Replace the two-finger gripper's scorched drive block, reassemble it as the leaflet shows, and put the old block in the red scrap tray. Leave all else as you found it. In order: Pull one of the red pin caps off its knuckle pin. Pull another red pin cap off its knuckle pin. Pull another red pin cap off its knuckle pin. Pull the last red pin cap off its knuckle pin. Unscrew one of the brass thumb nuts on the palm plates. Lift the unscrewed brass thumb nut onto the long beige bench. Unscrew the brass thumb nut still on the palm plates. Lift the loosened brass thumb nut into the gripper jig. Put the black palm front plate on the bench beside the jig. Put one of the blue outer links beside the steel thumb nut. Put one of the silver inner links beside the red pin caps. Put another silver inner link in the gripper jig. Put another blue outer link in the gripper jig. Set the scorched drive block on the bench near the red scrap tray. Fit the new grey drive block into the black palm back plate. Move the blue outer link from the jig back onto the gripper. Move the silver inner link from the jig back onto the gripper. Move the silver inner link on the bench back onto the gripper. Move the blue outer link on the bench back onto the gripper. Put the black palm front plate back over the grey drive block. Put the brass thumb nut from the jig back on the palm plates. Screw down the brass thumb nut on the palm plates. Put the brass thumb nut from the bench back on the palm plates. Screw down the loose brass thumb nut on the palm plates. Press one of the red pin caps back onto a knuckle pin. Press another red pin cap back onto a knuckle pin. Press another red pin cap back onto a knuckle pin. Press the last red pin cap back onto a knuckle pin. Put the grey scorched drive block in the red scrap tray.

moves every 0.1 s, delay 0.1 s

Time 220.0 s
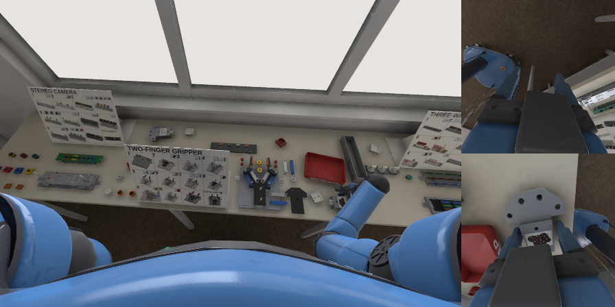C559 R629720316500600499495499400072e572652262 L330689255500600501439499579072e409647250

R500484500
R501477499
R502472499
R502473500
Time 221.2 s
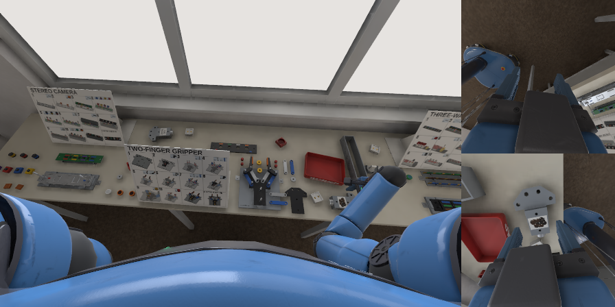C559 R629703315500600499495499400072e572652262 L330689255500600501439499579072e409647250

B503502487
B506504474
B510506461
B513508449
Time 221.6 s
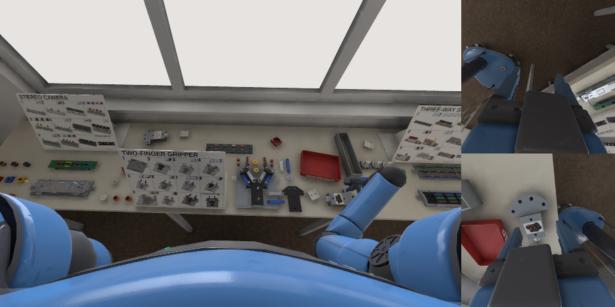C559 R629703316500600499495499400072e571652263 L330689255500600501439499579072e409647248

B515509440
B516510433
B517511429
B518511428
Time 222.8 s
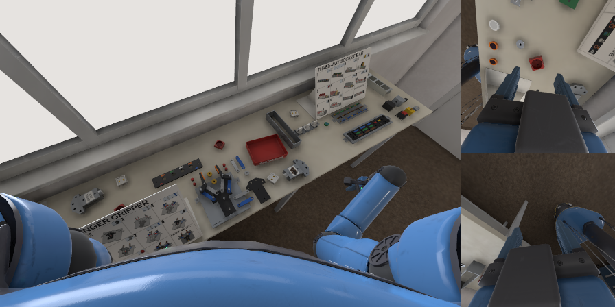C559 R629703315500600499495499400072e572652262 L330689255500600500439500579072e409647249

hold
hold
hold
hold
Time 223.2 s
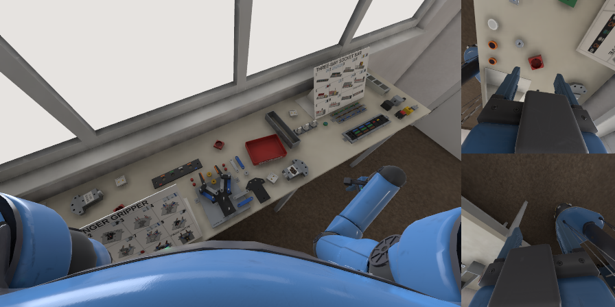C559 R629703316500600499495499400072e572652262 L330689255500600500439500579072e409647250

L498499508502501498500
L495498517503502495500
L492496528505504492500
L490496538507505490500
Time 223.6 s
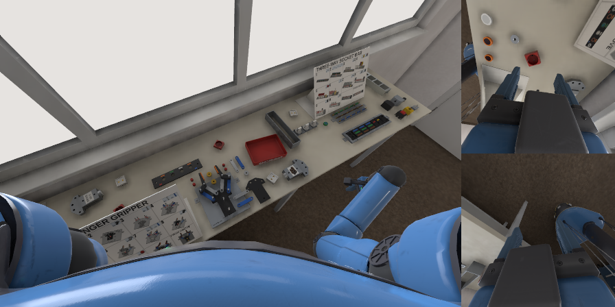C559 R629703315500600499495499400072e571652262 L329689260505600504441500581072e406645251

L491498545506505491500
L493502549504504494500
L498508550
L502513549
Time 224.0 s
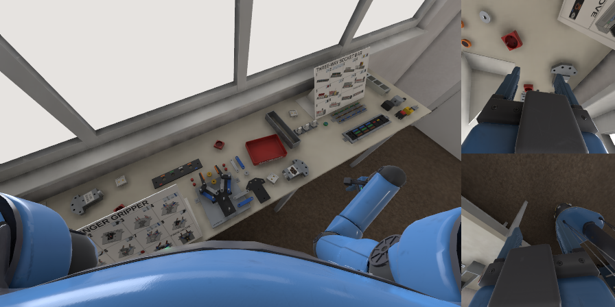C559 R630703315500600499495499400072e572652262 L325689281517598511446500584072e394637257

L504517547
L504518545
L507517543499499503500
L510514541497497507500
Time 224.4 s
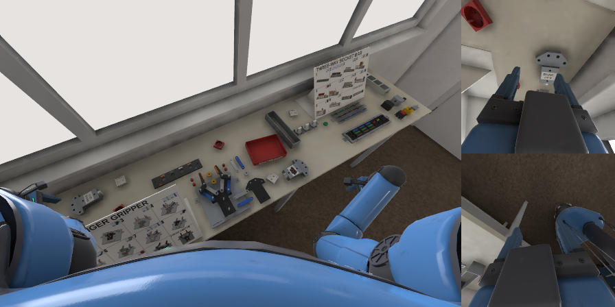C559 R629703315500600499495499400072e571652262 L326697301517598510446500584072e392634266

L513515534494495510500
L513516526494495511500
L509518515495497508500
L504519506497498505500
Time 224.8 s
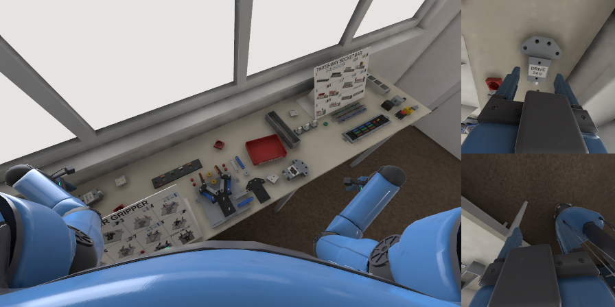C559 R629703315500600499495499400072e571652262 L331704315503600502441500581072e399636274

L501517501
L500512499
L500506499
hold
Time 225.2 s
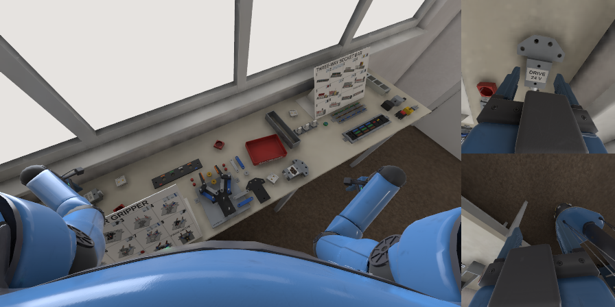C559 R630703315500600499495499400072e572652262 L332710316500600500440500580072e400637275

hold
L500499500
hold
hold
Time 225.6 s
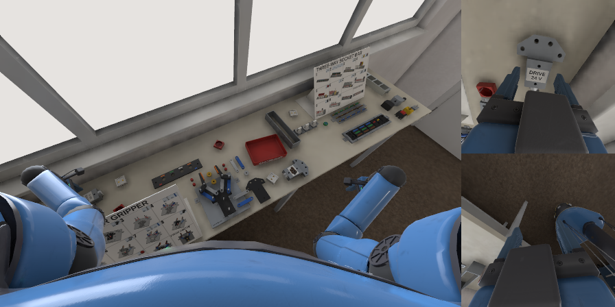C559 R629703315500600499495499400072e571652262 L332710316500600500440500580072e400637275

L501507500
L502514501
L502516501
L501515500
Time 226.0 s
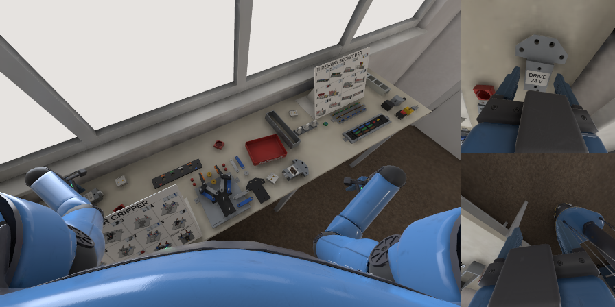C559 R629703315500600499495499400072e572652262 L333715316500600500440500580072e400636276

L500512500
L499509500
hold
hold
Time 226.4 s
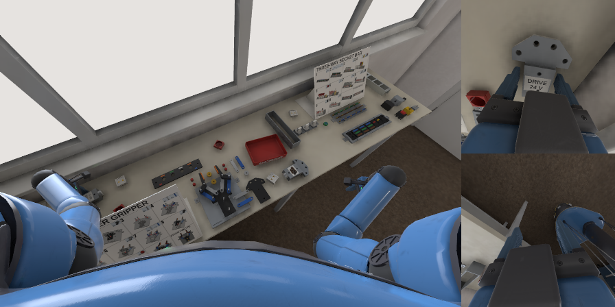C559 R629703315500600499495499400072e572652262 L333720316500600500440500580072e398635277

L500500500500500500474
L501500500
hold
hold
hold
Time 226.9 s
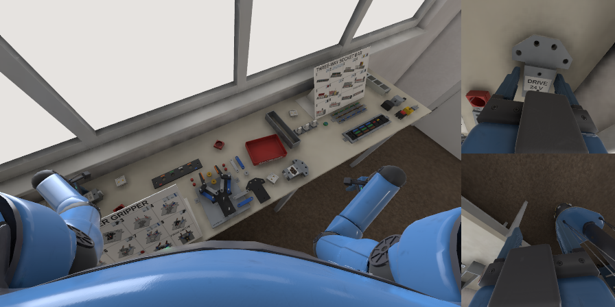C559 R629703315500600499495499400072e572652262 L333720316500600500440500580072e398635277

hold
hold
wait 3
L499490499
L499480499
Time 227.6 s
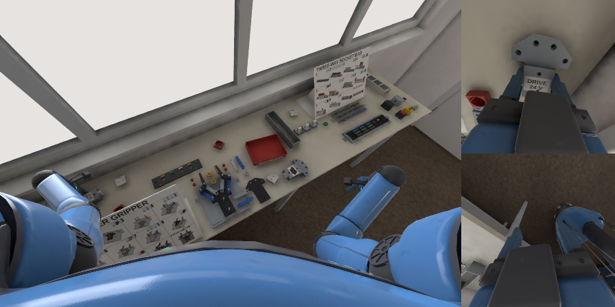C559 R629703315500600499495499400072e572652262 L333720316500600500440500580056e398635277

L500466501
L501455501500501500500
L499452498500506501500
L495454493499512501500
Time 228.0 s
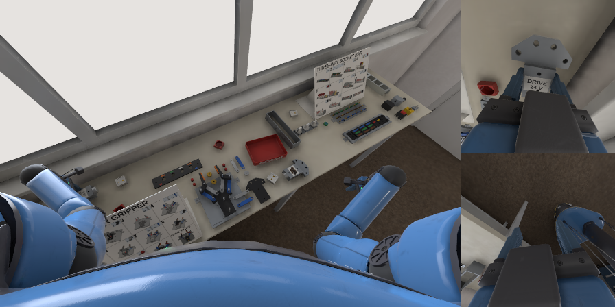C559 R630703315500600499495499400072e572652262 L333706316500600500441500580056e402638275

L490455487498521502500
L487453483498529503500
L489452481499533505500
L493452481499535507500
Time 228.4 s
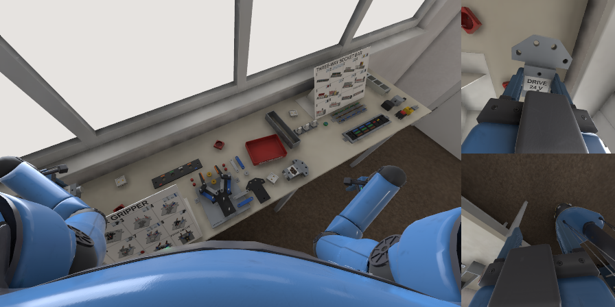C559 R630703315500600499495499400072e572652262 L330687311497600499468500595056e401638273

L504458484499533509500
L515464489500529510500
L528470496501523512500
L538476503503518513500
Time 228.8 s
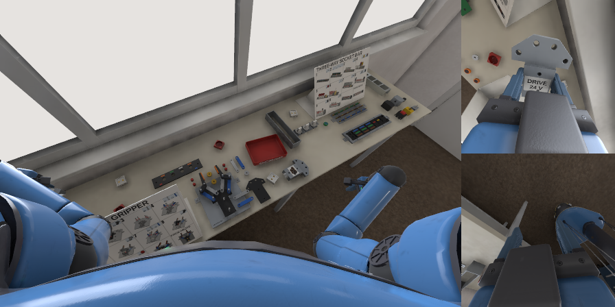C559 R630703315500600499495499400072e572652262 L331668305484599504516499599056e406642269

L543486508503511512500
L546494511503506510500
L548500514504502509500
L549505515504500508500
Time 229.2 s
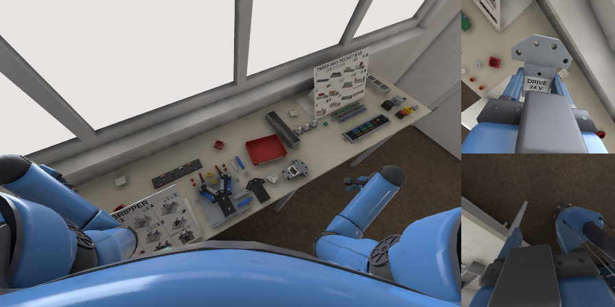C559 R629703315500600499495499400072e572652262 L349662308467594512534500594056e424650263

L548508514503499507500
L547509514502498505500
L547508516502498504500
L547507519501497503500
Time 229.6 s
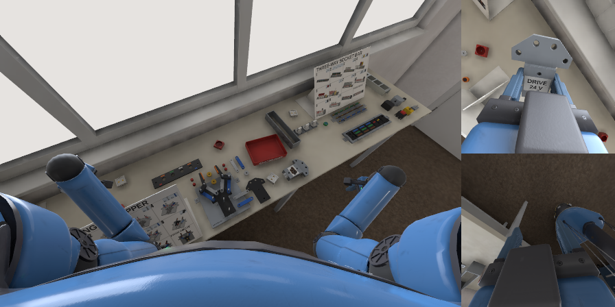C559 R629703315500600499495499400072e572652262 L371665315457589515533500595056e441654254

L549508520501497501500
L549510521501497500500
L547511519500497498500
L546511518499498497500
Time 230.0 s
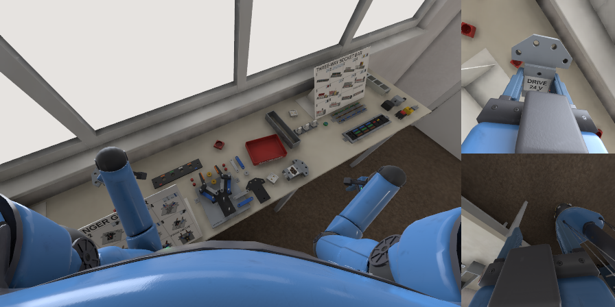C559 R629703315500600499495499400072e572652262 L392669324453587514528500596056e446655249

L547512519499499496500
L549514519499499495500
L549515518498499494500
L549514516498501493500
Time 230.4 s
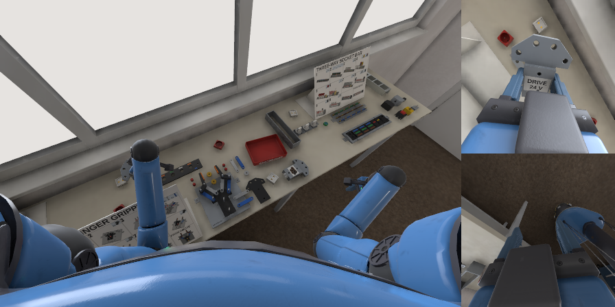C559 R629703315500600499495499400072e572652262 L413675332458590511525500597056e446655252

L550514512498503491500
L550514508498504491500
L551515503497507491500
L551516499497509491500
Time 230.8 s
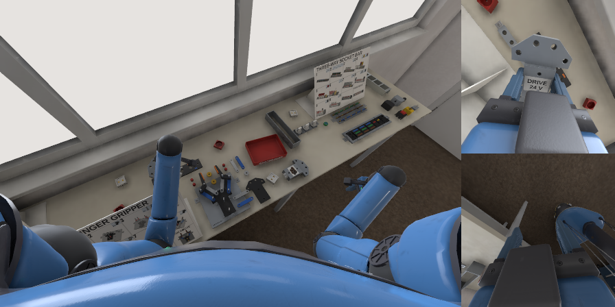C559 R629703315500600499495499400072e572652262 L435682338468594510528500596056e448654257

L550515492497512491500
L550514485496515492500
L549514480496517493500
L547514476496518493500
